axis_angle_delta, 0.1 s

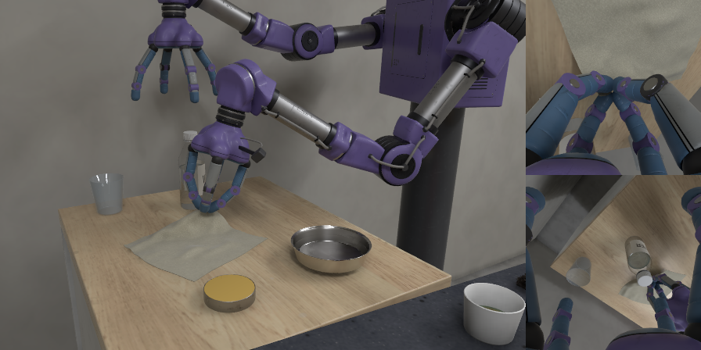R 737 0 275, 0 0 -100, -36 93 0, 195, tips 0 -110 179, 109 0 179, 0 109 179, -109 0 179. L 686 269 63, 30 7 -95, 15 98 12, 5, tips 0 10 178, 12 0 178, -1 -14 179, -11 -1 178. Camera 721 1176 401, -17 -94 -29, -99 17 0

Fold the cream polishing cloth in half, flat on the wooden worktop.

right position: 0.0 0.0 0.0
left position: -1.4 1.3 1.2; rotation: 0.50 0.57 0.65 3.8; gripper: 0.0; thumb: 0.0 0.2 0.0; index: 0.0 -0.1 0.1; middle: 0.2 0.3 0.0; ring: -0.1 0.1 0.1
